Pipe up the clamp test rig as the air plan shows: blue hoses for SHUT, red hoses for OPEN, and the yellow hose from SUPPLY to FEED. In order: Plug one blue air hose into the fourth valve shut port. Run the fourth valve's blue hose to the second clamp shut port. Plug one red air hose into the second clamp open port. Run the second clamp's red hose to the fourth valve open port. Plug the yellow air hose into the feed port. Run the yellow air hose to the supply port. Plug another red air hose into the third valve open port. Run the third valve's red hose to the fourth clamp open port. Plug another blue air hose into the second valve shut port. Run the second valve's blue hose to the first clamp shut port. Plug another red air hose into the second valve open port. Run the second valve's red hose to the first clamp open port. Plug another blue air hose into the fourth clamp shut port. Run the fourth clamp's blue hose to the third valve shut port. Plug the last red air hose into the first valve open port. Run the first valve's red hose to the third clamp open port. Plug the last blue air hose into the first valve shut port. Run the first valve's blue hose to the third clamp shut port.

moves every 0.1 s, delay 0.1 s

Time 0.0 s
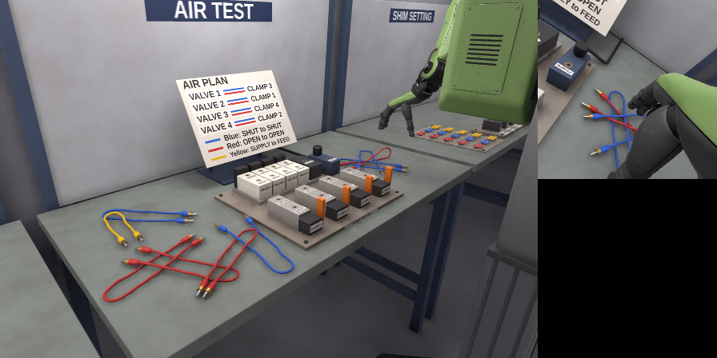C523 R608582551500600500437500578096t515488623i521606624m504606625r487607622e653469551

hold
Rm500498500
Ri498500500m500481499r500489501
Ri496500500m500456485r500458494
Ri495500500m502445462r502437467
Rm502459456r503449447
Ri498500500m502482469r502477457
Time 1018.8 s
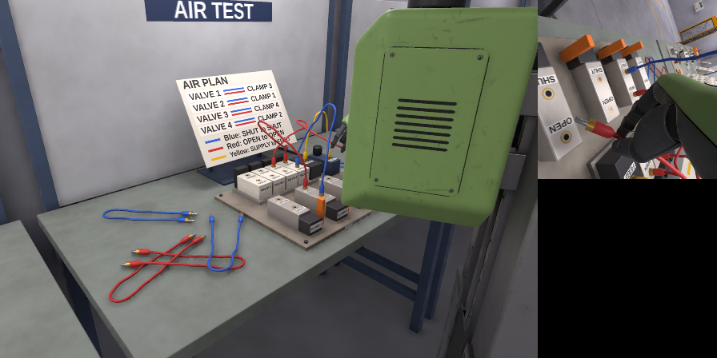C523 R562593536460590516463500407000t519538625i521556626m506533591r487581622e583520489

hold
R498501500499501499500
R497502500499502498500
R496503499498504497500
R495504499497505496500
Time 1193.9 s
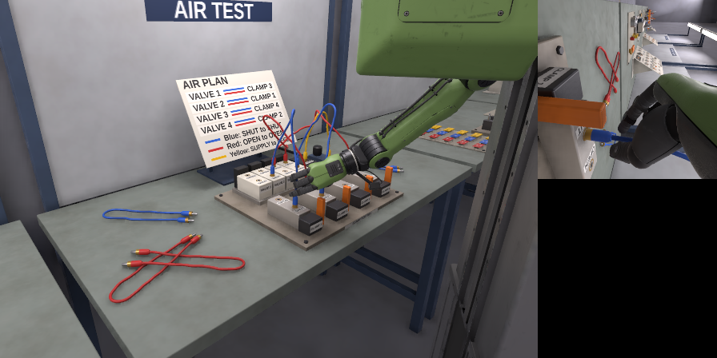C523 R520600468429555545440487421001t520532625i522563626m506533591r489544613e611519452

Ri499489497
Ri500493498
hold
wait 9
R500502500
R500506500e500506499
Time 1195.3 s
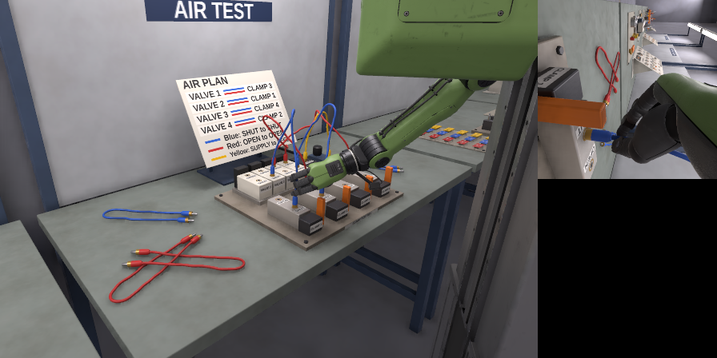C523 R520600468429555545440487421000t520538625i521556625m506533591r489544614e611519452

R500510500e500510499
R501510501t501506498
Rt503507498
Rt507512496i499490496
Rt511517493i499485493
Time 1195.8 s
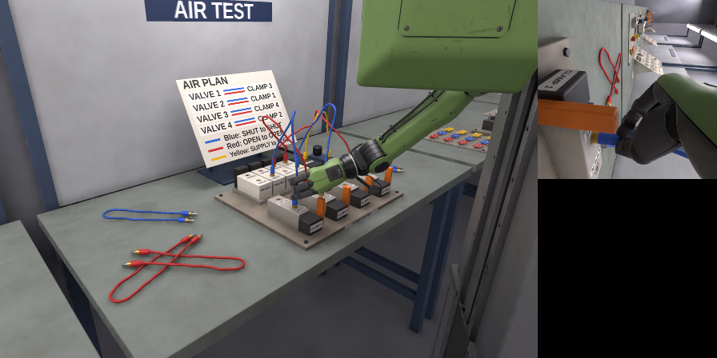C523 R519602467429554545440487421000t516539624i521556625m505533591r489544613e611522452

Rt514522490
Rt517526487i499485493
Rt516511493i499506500
Rt516506495i498508500
Rt515500497i497508500
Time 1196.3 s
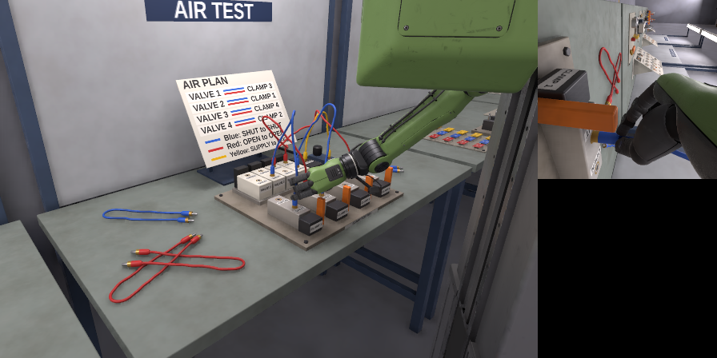C523 R519602468429554545440487421000t517541623i522558624m505533590r489544613e611522452

Rt514494499i498508499
Rt509492501i501502500
Rt495492503i502499500
Rt489495504
R500500500t489500502i501498501
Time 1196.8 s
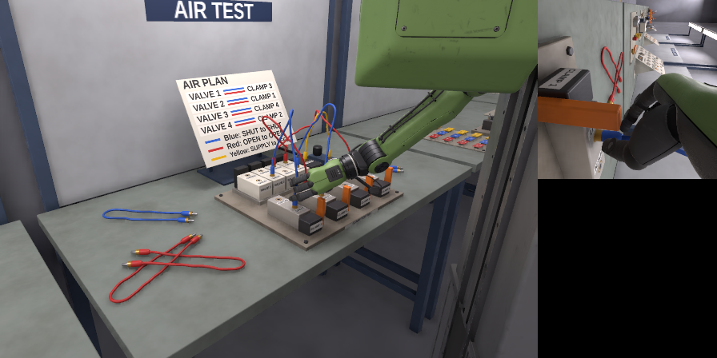C523 R520603468429555545440487421003t528531624i521564624m506533591r489544613e611522452

Rt494503500i500498501
hold
hold
R500499500
R500495500e500495500
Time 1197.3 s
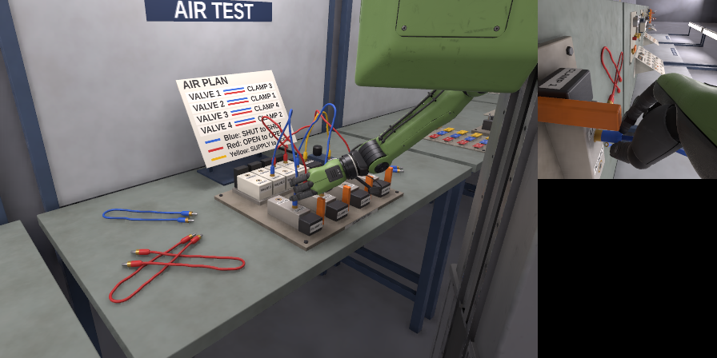C523 R520603468429555545440487421000t520533625i521562625m506533591r489544613e611522452

R500490500e500490499
R500489499e500490499
R500494499
hold
hold
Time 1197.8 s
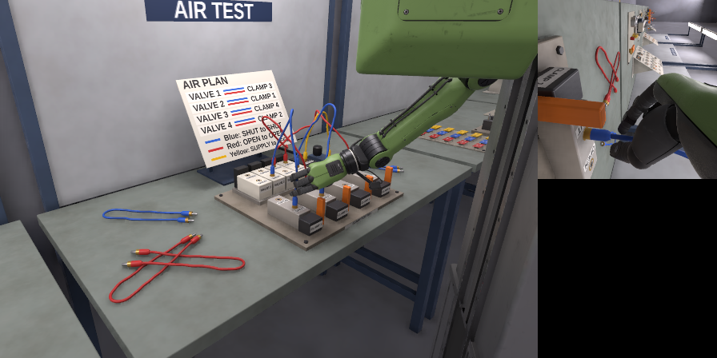C523 R520600468429555545440487421000t520533625i521562625m506533591r489544614e611518452

hold
Rt501511498i500492499
Rt501513497i500488497
Ri499487496
hold
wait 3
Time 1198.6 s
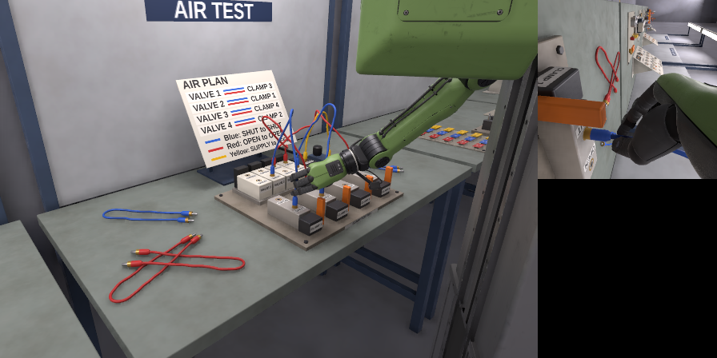C523 R520600468429555545440487421000t520539624i521557625m506533591r489544614e611519452

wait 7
R500498499
R500494499e500494499
R500489499e500490499
R499489499
R499493498
hold
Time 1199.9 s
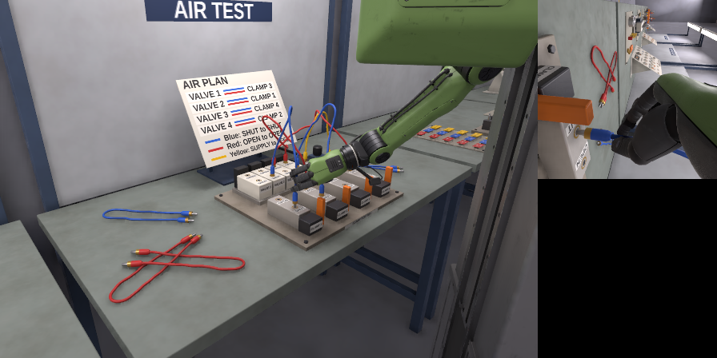C523 R519596468429555545440487421000t521539624i521557625m506533591r489544614e611515452

hold
hold
hold
hold
hold
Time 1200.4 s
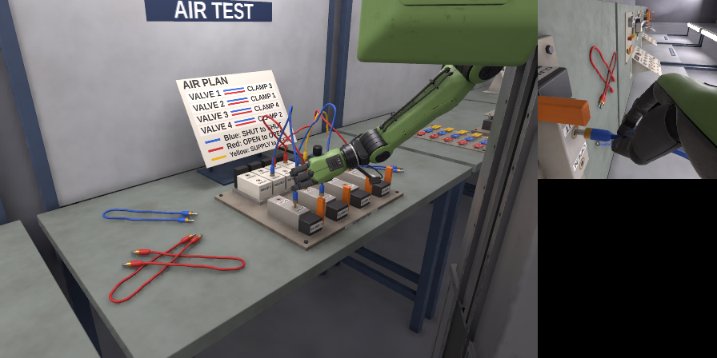C523 R519596468429555545440487421000t521539624i521557625m506533591r489544614e611515452

R500498500
R500496500500498500500
R501495500500497500500
R501495500500497500500
R500495500500497500500
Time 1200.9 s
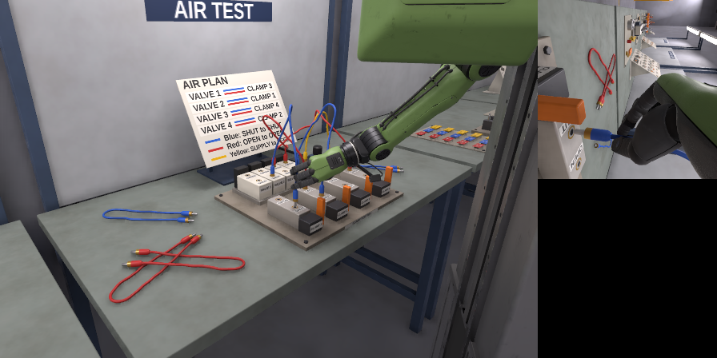C523 R520595468428555543442487419000t521539624i521557625m506533591r489544614e611514454

R500495500500497500500
R500496500
R500497500500498500500
hold
R500499500
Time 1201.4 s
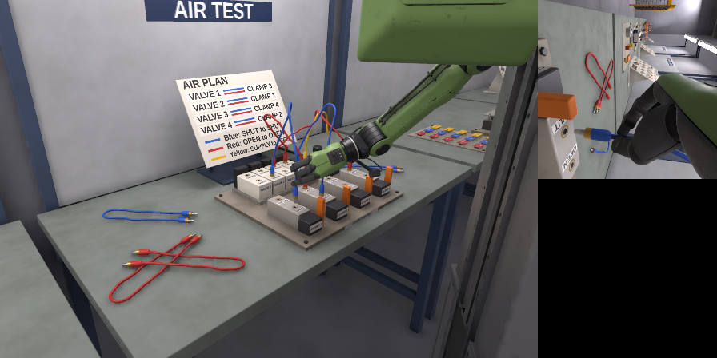C523 R520593468426555539446487417000t521539624i521557625m506533591r489544614e610511457

hold
hold
R500501500502501501500
R501503500502501502500
R501504499502502502500
R500505499502503502500
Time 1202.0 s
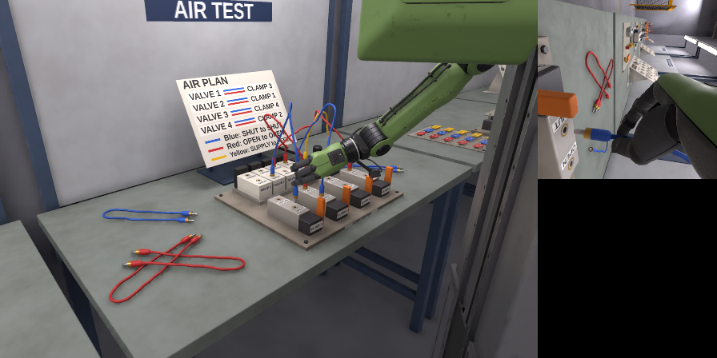C523 R520593468426553540446488417000t521539624i521557625m506533591r489544614e610512456

R499504499501503501500
R499503499
hold
hold
hold
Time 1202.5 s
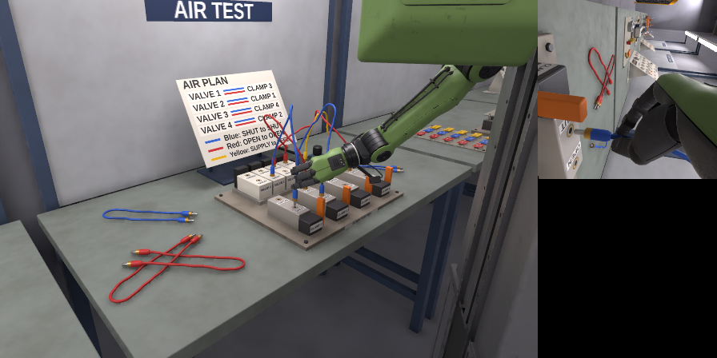C523 R520595468426551544443488418000t521539624i521557625m506533591r489544614e611515453

hold
R501501500500501500500
R501503499500502500500
R500503499500502500500
R500502500500502500500
